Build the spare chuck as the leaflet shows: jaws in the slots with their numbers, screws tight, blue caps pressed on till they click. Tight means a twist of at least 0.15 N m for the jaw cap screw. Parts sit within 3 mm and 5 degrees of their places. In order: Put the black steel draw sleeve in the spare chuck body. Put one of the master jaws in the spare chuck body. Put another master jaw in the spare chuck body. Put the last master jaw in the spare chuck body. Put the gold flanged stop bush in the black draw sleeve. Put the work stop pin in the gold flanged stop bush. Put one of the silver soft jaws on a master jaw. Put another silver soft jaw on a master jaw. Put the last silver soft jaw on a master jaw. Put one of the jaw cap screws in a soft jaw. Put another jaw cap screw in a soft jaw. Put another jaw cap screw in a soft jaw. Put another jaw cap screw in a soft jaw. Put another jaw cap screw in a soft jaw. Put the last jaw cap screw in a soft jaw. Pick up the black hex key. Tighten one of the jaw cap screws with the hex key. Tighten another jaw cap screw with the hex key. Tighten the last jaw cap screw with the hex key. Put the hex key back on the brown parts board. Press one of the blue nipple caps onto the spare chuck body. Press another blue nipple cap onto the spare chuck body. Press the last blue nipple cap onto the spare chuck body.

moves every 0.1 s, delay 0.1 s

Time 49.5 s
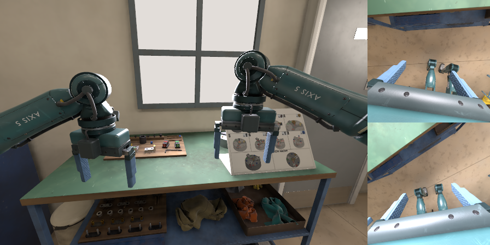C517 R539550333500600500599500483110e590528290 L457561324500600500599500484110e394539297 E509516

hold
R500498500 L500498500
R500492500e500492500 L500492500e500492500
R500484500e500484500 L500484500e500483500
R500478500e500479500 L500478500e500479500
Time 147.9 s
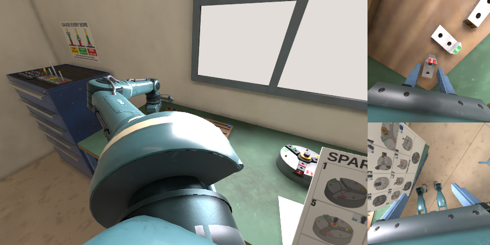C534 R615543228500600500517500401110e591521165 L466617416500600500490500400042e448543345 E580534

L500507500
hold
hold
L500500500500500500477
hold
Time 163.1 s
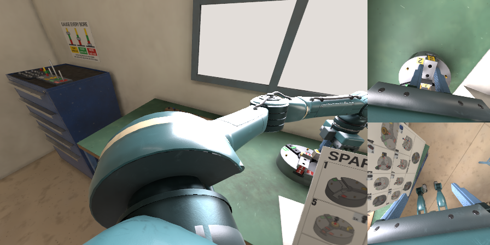C534 R615542228500600500517500401110e591520166 L631605343498600499477499403028e557550333 E580534

hold
hold
L500502500500500500514
hold
L500501500
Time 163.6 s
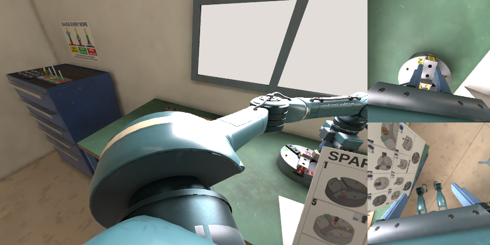C534 R615542228500600500517500401110e591520166 L631606343498600499477499403040e557551333 E580534

hold
L500495500e499494501
L500488500
L499474500
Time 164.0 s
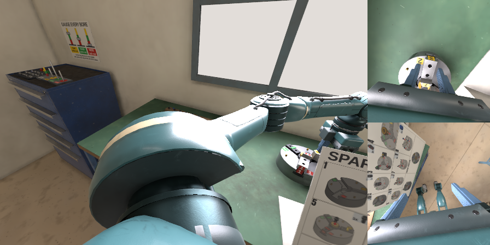C534 R615543228500600500517500401110e591521165 L631604343498600499477499403042e557549333 E580534

L498459500
L487458506500497500500
L467472515500492500500
L452489522500488500500
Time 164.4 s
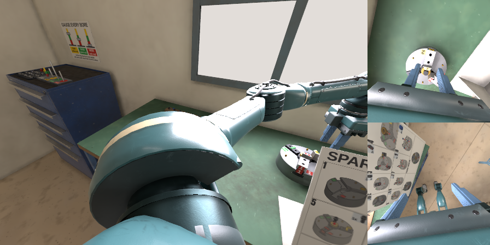C534 R615543228500600500517500401110e591521166 L624588346499600500483500401042e550544341 E580534

L445502524500487500500e447505541
L443508524499487501500e442503535
L443509524499487501500e443505527
L444509525499486500500e444504522
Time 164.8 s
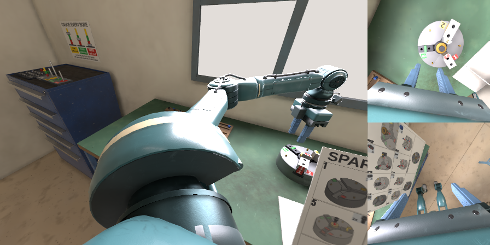C534 R615543228500600500517500401110e591521165 L600590357499600500502500400042e526546357 E580534

L444509525500486500500
L443509525500486501500
L444508525499487501500
L445509525499487500500
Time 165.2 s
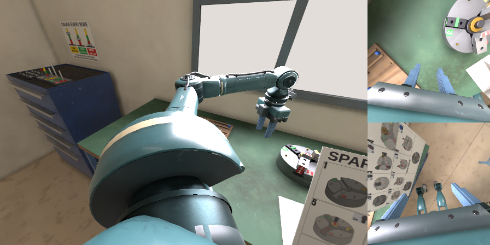C534 R615542228500600500517500401110e591521165 L576593368499600500523500403042e501545362 E580534

L445509524500487500500
L444508524500487501500
L444508524500487501500
L445509525500486500500
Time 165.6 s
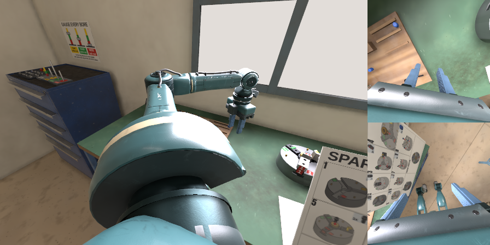C534 R615543228500600500517500401110e591521165 L551597379499600500542500409042e478541360 E580534

L445508525500486500500
L444508525500487500500e462495485
L445508525500487500500
L445508525500487500500
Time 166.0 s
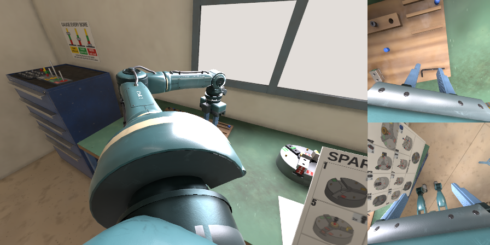C534 R615543228500600500517500401110e591521165 L524601392500600500562500422042e461539353 E580534

L445508524500487500500
L445508524500487500500
L445508525500487500500
L447508525500487501500
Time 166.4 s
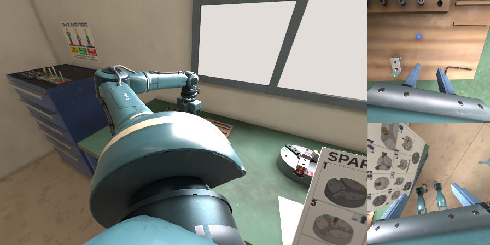C534 R615543228500600500517500401110e591521165 L499605403500600499576499436042e451536347 E580534

L450508523500487501500e490502492
L460508518501490500500e492505494
L474508511501494500500
L487506505
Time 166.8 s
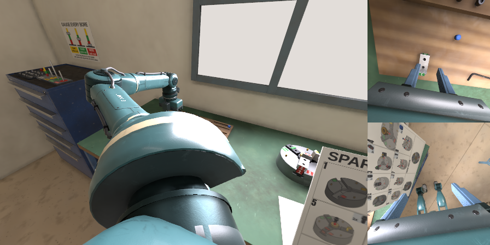C534 R615543228500600500517500401110e591521165 L485607409500600500584500445042e448537345 E580534

L496504502500499500500
L499503501
hold
hold
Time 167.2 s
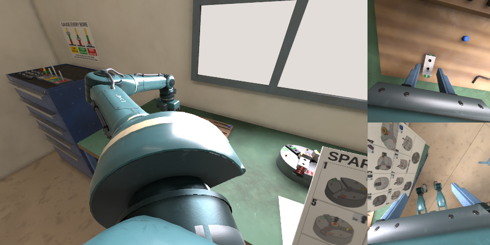C534 R615543228500600500517500401110e591521165 L484609410500600500584500446042e448538345 E580534

hold
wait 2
L500505500500499501500
L500510500
L500514500500499500500
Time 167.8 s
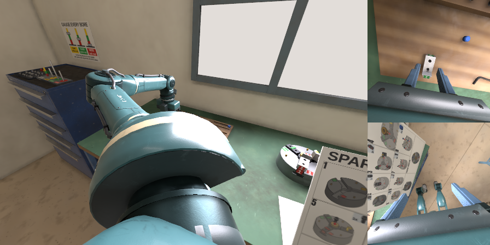C534 R615543228500600500517500401110e591521165 L484611410499600500585500447042e449538345 E580534

L500517500
L500516500
L500512500
L500506500
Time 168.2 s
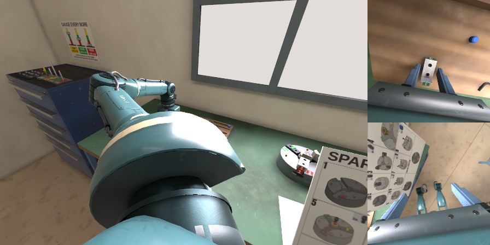C534 R615543228500600500517500401110e591521165 L484617410500600500585500447042e450540346 E580534

L500502500
hold
hold
L500500500500500500477
hold
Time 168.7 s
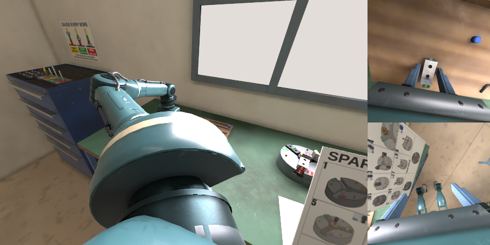C534 R615543228500600500517500401110e591521165 L484618410500600500585500447041e450540346 E580534

hold
hold
L500499500
L500492500
